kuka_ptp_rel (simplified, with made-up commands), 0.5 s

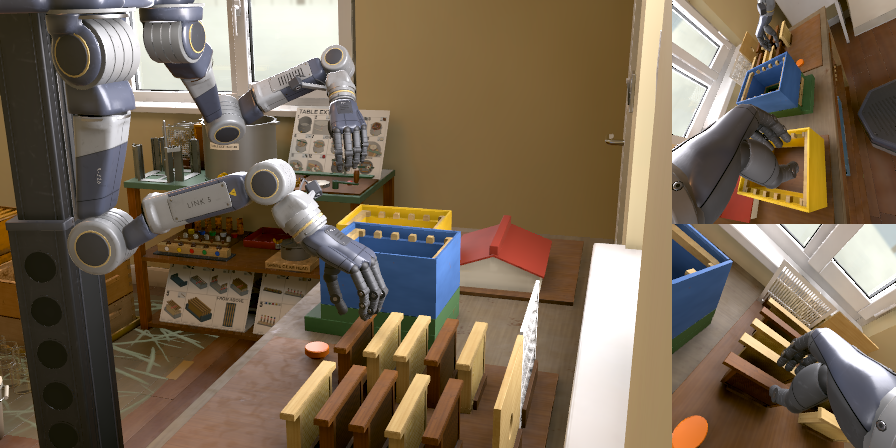R joints 20 0 -15 106 -7 -66 10, 472 -247 132, 7 -2 -100, 97 -25 8, 29, tips 15 25 124, 21 68 126, 4 69 125, -13 69 121, -27 72 110. L joints 75 49 -62 92 84 -102 -69, 405 312 242, 0 -1 -100, -22 98 -1, 29, tips 15 -25 124, 21 -69 126, 4 -69 126, -12 -69 121, -28 -71 109. Torso joints 726. Base. Camera 550 -1387 605, -9 95 -28, 100 9 -2

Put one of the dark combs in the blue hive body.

R: PTP_REL {A1 -0.10, A2 -1.15, A3 0.08, A4 -2.46, A5 -0.92, A6 3.44, A7 1.01}
R: GRIP(28.7)
L: GRIP(29.1)
